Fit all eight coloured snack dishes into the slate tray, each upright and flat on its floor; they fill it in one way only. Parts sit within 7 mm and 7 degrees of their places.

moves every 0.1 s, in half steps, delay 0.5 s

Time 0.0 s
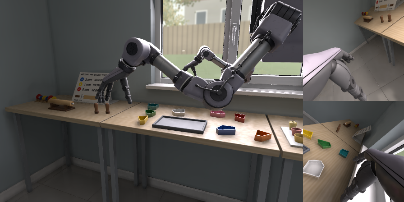C513 R572542622500600500409500541096t515488623i526605624m505606625r484606622l460602603e663534593 L466542443500600500591500459096t515512623i526395624m505394625r484394622l460398603e556533416

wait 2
Rr501490501l500498501
Rr504458494l505476507
Rr505436467l511447495
Rr504447447l512439468
Rr501475456l508459453
Rr500496477l502488464
Rr500499493l499501484
Rr500500495l500501494
R500496500l500500496 L500496500
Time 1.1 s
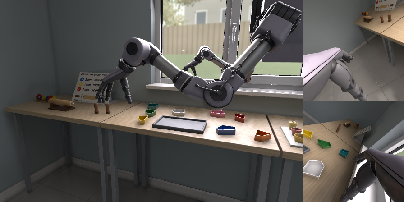C513 R572542622500600500409500541096t515488623i526605624m505606625r488552605l469563607e663534593 L466542443500600500591500459096t515512623i526395624m505394625r484394622l460398603e556533416

R500484500e500484500 L500484500e500484500
R500466500e500466500 L500466500e500466500
R498452501e498454501 L498452501e498454501
R500446500e498452505 L500446500e496452500
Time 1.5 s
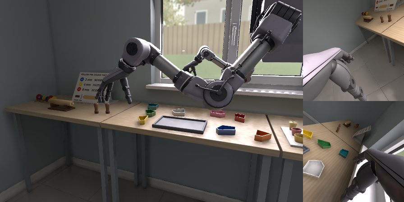C513 R572542622500600500409500541096t515488623i526605624m505606625r489539569l473538563e663534593 L466542443500600500591500459096t515512623i526395624m505394625r484394622l460398603e556533416

R500452500e499454503 L500452500e497456499
R500456500e500456500 L500456500e500456500
R500458500e500456500 L500458500e500456500
R500458500e500456500 L500456500e500458500
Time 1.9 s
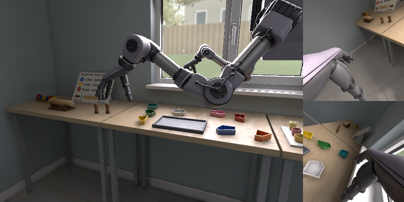C513 R572538622500600500409500541096t515488623i526605624m505606625r489540567l473538560e663531593 L466538443500600500591500459096t515512623i526395624m505394625r484394622l460398603e556529416

R500458500e501458502 L500456500e500458500
R500462500e502460499 L500462500e502460499
R500472500e503464494 L500474500e506464499
L500488500
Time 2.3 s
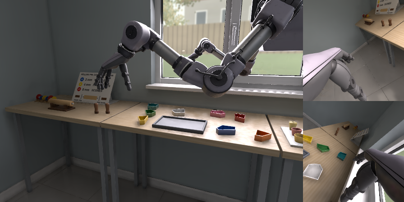C513 R572527622500600500409500541096t515488623i526605624m505606625r489540567l473538560e662521594 L466527443500600500591500459096t515512623i526395624m505394625r484394622l460398603e556520416

hold
hold
R500496500
L500498500
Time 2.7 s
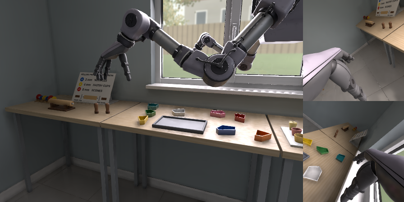C513 R572518622500600500409500541096t515488623i526605624m505606625r489540567l473538560e662512594 L466518443500600500591500459096t515512623i526395624m505394625r484394622l460398603e556511416

B500500501
B503500507
B508501518
B514502532
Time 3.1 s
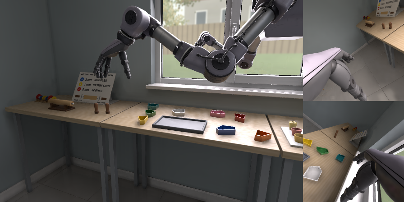C513 R572517622500600500409500541096t515488623i526605624m505606625r489540567l473538560e662509593 L466517443500600500591500459096t515512623i526395624m505394625r484394622l460398603e556508416

B519502544
B523503555
B527504564
B530505571
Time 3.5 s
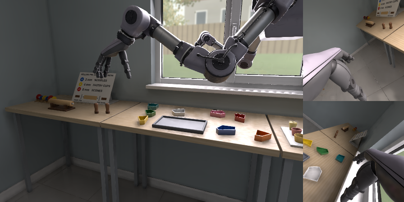C513 R571517621500600500408500540096t515488623i526605624m505606625r489540567l473538560e662509593 L466517442500600500592500460096t515512623i526395624m505394625r484394622l460398603e556508415

B532505576
B532505579
B532505578
B531505575
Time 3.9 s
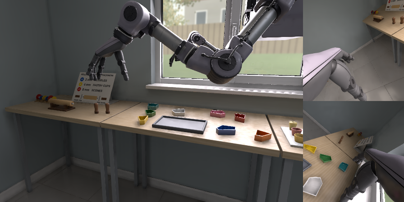C513 R547517614500600500404500529096t515488623i526605624m505606625r489540567l473538559e640509596 L465517423500600500596500471096t515512623i526395624m505394625r484394622l460398603e558508407

B528504568
B525503560
B521503551
B516502539
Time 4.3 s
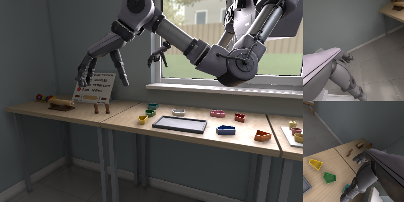C513 R508517592500600500400500507096t515488623i526605624m505606625r489540567l473538559e602509595 L468517388500600500600500493096t515512623i526395624m505394625r484394622l460398603e563508393

B511501528
R501500502 B506501513
hold
hold
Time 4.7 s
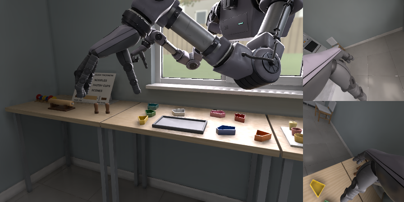C513 R476517565500600500401500487096t515488623i526605624m505606625r489540567l473538560e568509587 L479517357500600500599500513096t515512623i526395624m505394625r484394622l460398603e570508381

hold
hold
hold
R504510498t500502501i500498501m500498500
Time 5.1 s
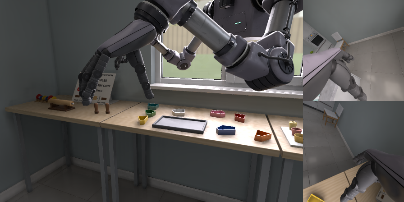C513 R464517551500600500402500478096t515488623i526605624m505606625r489540567l473538559e554509582 L485517345500600500598500522096t515512623i526395624m505394625r484394622l460398603e574508376

R506524499t500505501i499495501m500494500
R512542498t500509501i499491501m500491500
R516556501t500510501i499490500m500489500
R519564501t500511500i499490500m500489500
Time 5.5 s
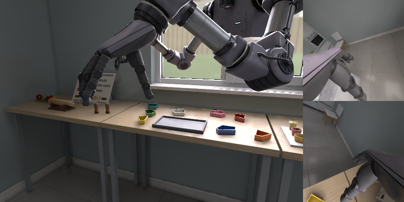C513 R464517552500600500402500478096t515488623i526605624m505606625r489540567l473538559e554509582 L485517345500600500598500522096t515512623i526395624m505394625r484394622l460398603e574508376

R516570501500502500500t500511500i499490500m500489500
R516574501t500511500i499490500m500489500
R517574502t500511500i499489500m500489500
R520574503t500512500i499489500m500489500
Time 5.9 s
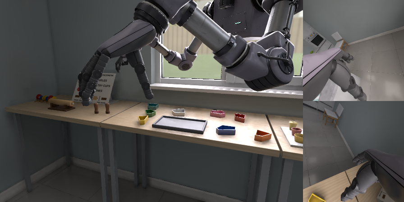C513 R465522551500600500402500478092t515493624i525600626m505601625r489540567l473538559e557511582 L485517345500600500598500522096t515512623i526395624m505394625r484394622l460398603e574508376

R521574501t500511500i499489500m500489500
R520574499t500510500i499489500m500488500
R518576500500502500500t500508500i500495500m500495500
R519574501t500502500i500496500m500495500
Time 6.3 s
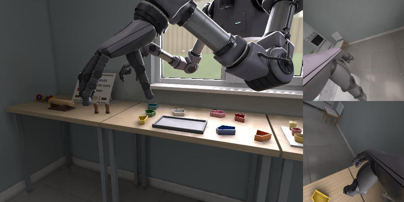C513 R469536551500600500402500479066t515506624i524587626m505587625r489540567l473538559e566516579 L485517345500600500598500522096t515512623i526395624m505394625r484394622l460398603e574508376

R520570503t500503500m500498500
R517564502t500503499i500496499m500496499r500500499
R512556501t500501500i500499500m500499500
R509540500t500501500
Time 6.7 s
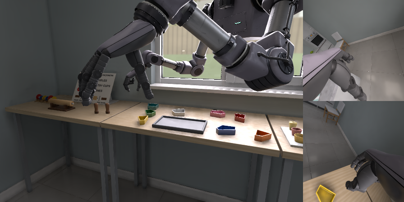C513 R473552552500600500402500479039t515519624i523573626m505573625r489540567l473538559e574520575 L485517345500600500598500522096t515512623i526395624m505394625r484394622l460398603e574508376

R507526501
R503512501501502502500m500501500
hold
hold
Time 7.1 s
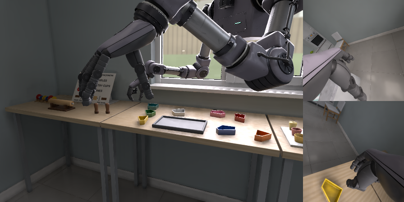C513 R477567552501600500402501480030t515524624i522569625m505569625r489540566l473538559e580523570 L485517345500600500598500522096t515512623i526395624m505394625r484394622l460398603e574508376

R500500500
R500502500t500502500i500497500m500498500
R500508500t500501500i500499500m500499500
R500516500t500509498i500495499m500496499l500500499
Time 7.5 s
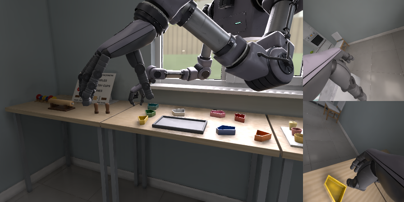C513 R478573552500600500402500480029t515525624i522569626m505568625r489540566l473538559e582524568 L485517345500600500598500522096t515512623i526395624m505394625r484394622l460398603e574508376

R502528499t500501500i500498500m500499500l500500501
R504538498t500502500i500498500m500499500l500500501
R504546498t501509498i500494499m500495499r500501498l500500499
R505550497500498500500t500499500i500499500m500499500r500501500l500500499
R505548497t500502500i500498500m500498500
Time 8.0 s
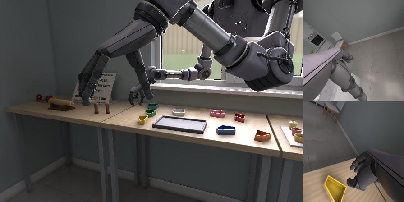C513 R478574552500600500402500481027t515526624i522567626m505568625r489540566l473538559e583525567 L485517345500600500598500522096t515512623i526395624m505394625r484394622l460398603e574508376

R506540499t499495502i500503501m500501501l500500501
R504530498i500502500
R504520498
Rt500499500
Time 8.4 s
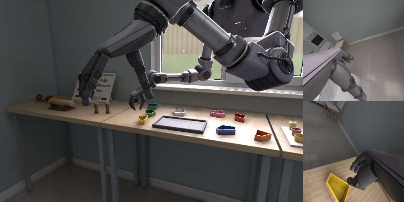C513 R479581552500600500402500481020t515530624i522564625m505566625r489540565l473538560e583526564 L485517345500600500598500522096t515512623i526395624m505394625r484394622l460398603e574508376

Rr500499500
hold
R500500500
hold
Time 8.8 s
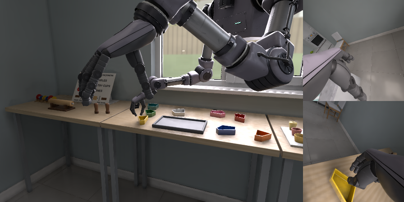C513 R480590551500600500402500480019t515530625i522564626m505564625r489541566l473538560e583527560 L485517345500600500598500522096t515512623i526395624m505394625r484394622l460398603e574508376

R500504500
R500508500
R500514500
R499518498500502500500
R499518498
R499516498
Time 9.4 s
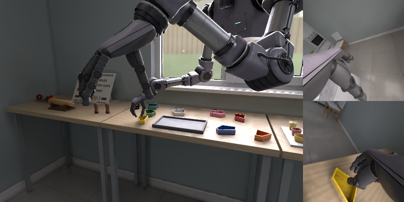C513 R480591551500600500402500480021t515529625i522565625m505565625r489540566l473538560e583527560 L485517345500600500598500522096t515512623i526395624m505394625r484394622l460398603e574508376

R500514500
R500510500
hold
hold
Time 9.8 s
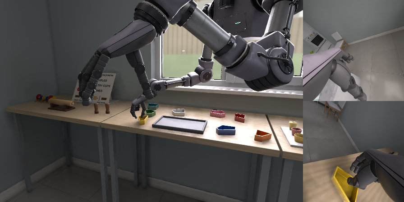C513 R480594551500600500402500481021t515529625i522565625m505565625r489540566l473538560e582528558 L485517345500600500598500522096t515512623i526395624m505394625r484394622l460398603e574508376

hold
Rt500504500i500497500m500496500
Rt500506500i500496500m500495500
Ri500496500m500495500
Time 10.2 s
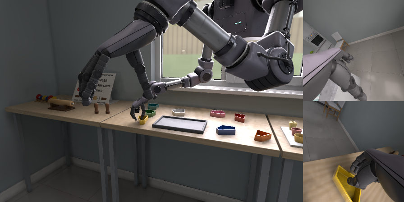C513 R480597551500600500402500481021t515529625i522565625m505565625r489540566l473538560e582528557 L485517345500600500598500522096t515512623i526395624m505394625r484394622l460398603e574508376

Rt500505500i500495500m500495500
Rt500505500i500495500m500495500
Rt500505500i500495500m500495500
Rt500501500i500495500m500494500
Ri500495500m500495500
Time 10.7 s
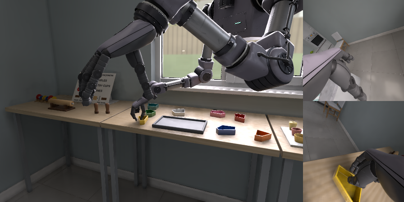C513 R480597551500600500402500481012t515533625i522561625m505560625r489540566l473538560e582528557 L485517345500600500598500522096t515512623i526395624m505394625r484394622l460398603e574508376

Ri500495500m500499500
Rt501512496i500497498m500496497l500500499
Rt502522492i500493496m500493495r500500497l500500497
R500500500t503528488i499490495m500489494
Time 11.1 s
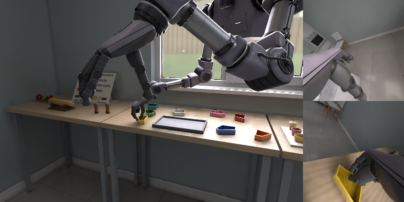C513 R480597551500600500402500481003t515537625i521556625m505555626r489540566l473538560e582528557 L485517345500600500598500522096t515512623i526395624m505394625r484394622l460398603e574508376

Ri499489495m500489494r500500497
Rt503524490i499488495m500488494r500500497l500500498
Rl500500498
R500496500r500500497l500500498
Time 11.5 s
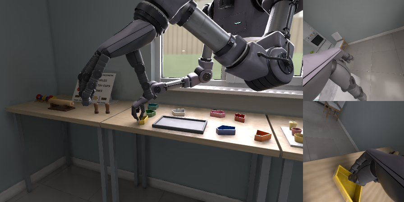C513 R480597551500600500402500481000t515538624i521553625m505553625r489540566l473538559e582528557 L485517345500600500598500522096t515512623i526395624m505394625r484394622l460398603e574508376

R500492500r500501497l500500498
R498486501
R498480501r500501498l500501498
R504472503500502500500
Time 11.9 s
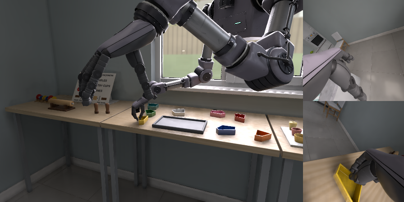C513 R480597551500600500402500481000t515540624i521554625m505553625r489540561l473538556e582528557 L485517345500600500598500522096t515512623i526395624m505394625r484394622l460398603e574508376

R513468502500504500500r500501498l500501498
R524470503500508500500
R538476507499514498500
R546482510499518498500r500501499l500501499
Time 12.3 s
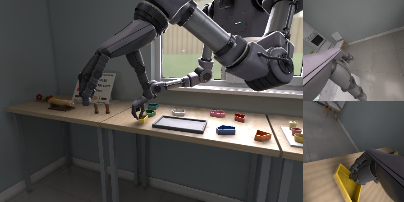C513 R480595551500600500402500481000t515540624i521554625m505553625r488541558l473538554e582528558 L485517345500600500598500522096t515512623i526395624m505394625r484394622l460398603e574508376

R550486510500520500500
R556488507500522500500
R560494507500522500500
R561498509500524500500
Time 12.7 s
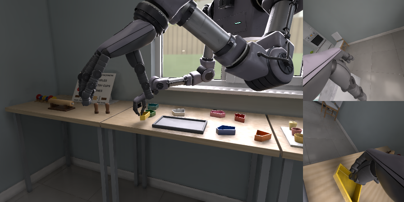C513 R483589552500600500401500485000t515540624i521554625m505553625r488542556l473539552e586527560 L485517345500600500598500522096t515512623i526395624m505394625r484394622l460398603e574508376

R562502511500524500500
R562506511500524500500
R557508511500522500500
R553510511502520499500
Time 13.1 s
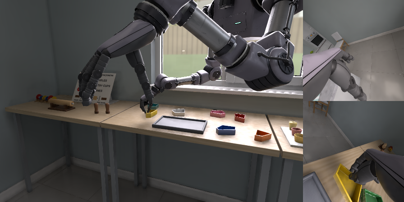C513 R495586554500600500400500501000t515540624i521554625m505553625r488543556l472540551e597525562 L485517345500600500598500522096t515512623i526395624m505394625r484394622l460398603e574508376

R546512510502518499500
R537510506500514500500
R526506502499508498500
R514504502499504498500
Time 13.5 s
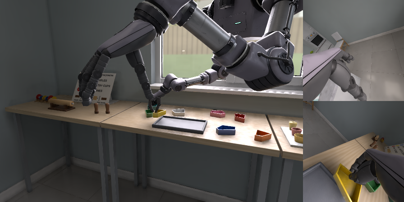C513 R509587556499600500402499520000t515540624i521554625m505553625r488543556l472540551e613522561 L485517345500600500598500522096t515512623i526395624m505394625r484394622l460398603e574508376

R505500502500502500500
hold
R500500500
hold
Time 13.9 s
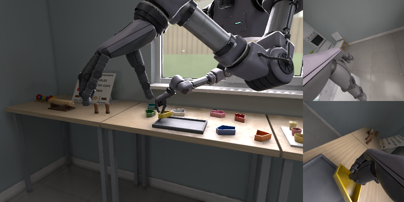C513 R517589557499600500405499530000t515540624i521554625m505553625r488543556l472540551e618520560 L485517345500600500598500522096t515512623i526395624m505394625r484394622l460398603e574508376

R498502501
R499504503499500498500
R499508503
R497510504
R497510504499500498500
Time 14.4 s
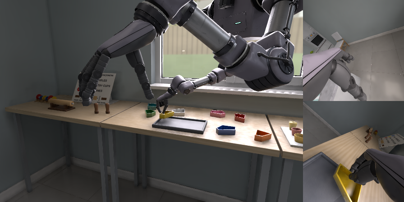C513 R518589558500600500405500531000t515540624i521554625m505553625r488543556l472540551e620519560 L485517345500600500598500522096t515512623i526395624m505394625r484394622l460398603e574508376

R497508504
R497510504499502498500
R499512503
R499512503499500498500
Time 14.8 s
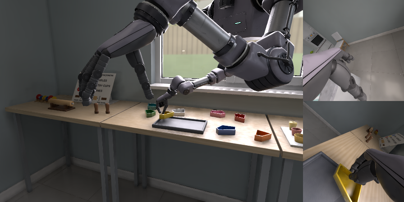C513 R518590558500600500405500531000t515540624i521554625m505553625r488543556l472540551e619520560 L485517345500600500598500522096t515512623i526395624m505394625r484394622l460398603e574508376

R501510502499500498500
R499506503
R499504503499500498500t504523489i499487494m500488493l500501500
hold
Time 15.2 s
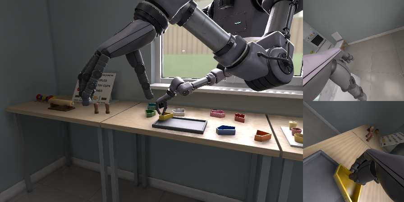C513 R518593559501600499405502532000t515540624i521554625m505553625r488543556l472540551e618520560 L485517345500600500598500522096t515512623i526395624m505394625r484394622l460398603e574508376

hold
R502500499
hold
hold
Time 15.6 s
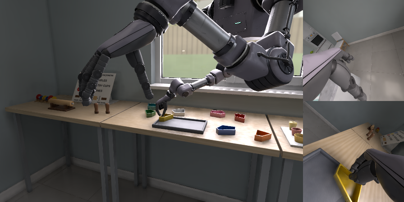C513 R518595559502600499405503532000t515540624i521554625m505553625r488543556l472540551e617521560 L485517345500600500598500522096t515512623i526395624m505394625r484394622l460398603e574508376

hold
hold
hold
hold
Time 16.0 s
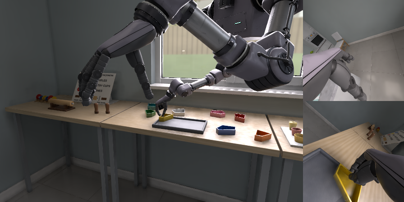C513 R518595559503600498405503532000t515540624i521554625m505552625r488543556l472541551e617521560 L485517345500600500598500522096t515512623i526395624m505394625r484394622l460398603e574508376

R501500502
R499500503
hold
R499500503
R499502503499498498500
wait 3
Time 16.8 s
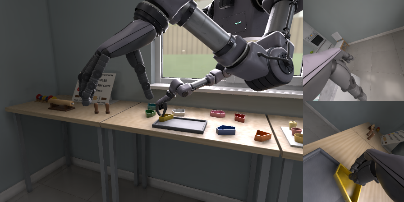C513 R518595560503600498405503532000t515540624i521554625m505552625r488543556l472541551e617520561 L485517345500600500598500522096t515512623i526395624m505394625r484394622l460398603e574508376

hold
hold
hold
hold
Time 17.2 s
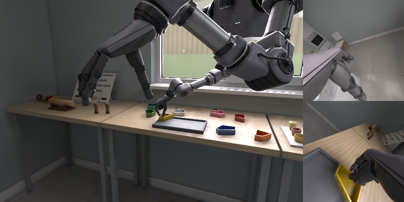C513 R517595560504600498405504531000t515540624i521554625m505552625r488543556l472541551e616520561 L485517345500600500598500522096t515512623i526395624m505394625r484394622l460398603e574508376

hold
hold
Rm500490495
hold
R499500503500498500500
hold
R497502504500498500500
R498502501500498500500
R498500501500498500500
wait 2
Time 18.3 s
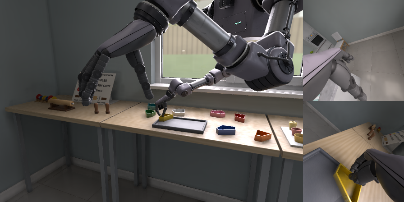C513 R517595560504600498405504530000t515540624i521554625m505552625r488543556l472541551e616520562 L485517345500600500598500522096t515512623i526395624m505394625r484394622l460398603e574508376

R500502500t502519493i499490496m500491496
Rt501507498i500496499m500497499
Rt500499500i500501500m500501500
hold
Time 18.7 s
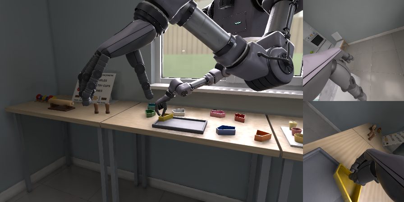C513 R517595560504600498404504529000t515540624i521554625m505552625r488543556l472541551e616520562 L485517345500600500598500522096t515512623i526395624m505394625r484394622l460398603e574508376

Ri500501500m500501500
Rt500500499i500501500m500501500
Rt500498500i500503500m500503500
Rt500495500i501506500m500507500r500499503l500499502
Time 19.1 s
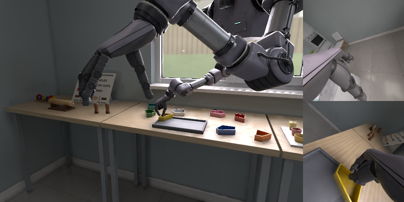C513 R517595560504600498404504529000t515539624i521554625m505553625r488543556l472541551e616520562 L485517345500600500598500522096t515512623i526395624m505394625r484394622l460398603e574508376

Rt500494500m500507500r500499505l500499504
Rt500496500r500499505l500499504
Rt500499500r500499506l500499505
Rr500499505
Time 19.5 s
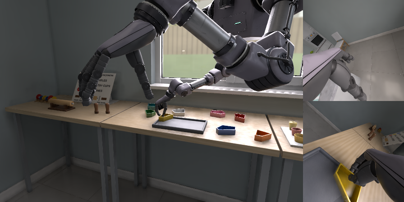C513 R517595560504600498404504529003t515537624i521556625m505554625r488543556l472541551e616520562 L485517345500600500598500522096t515512623i526395624m505394625r484394622l460398603e574508376

Rr500499505l500499503
Rl500499502
hold
R500498500t500498500i500502500m500502500
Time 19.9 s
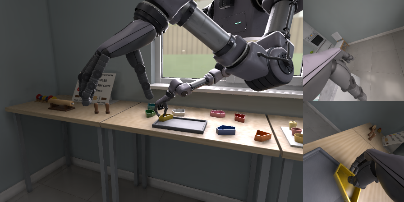C513 R517595560504600498404504529014t515532624i522561625m505561625r488541560l472539555e616520562 L485517345500600500598500522096t515512623i526395624m505394625r484394622l460398603e574508376

R500494500
R500488500
R500478500
R499468503
R497464515500506500500
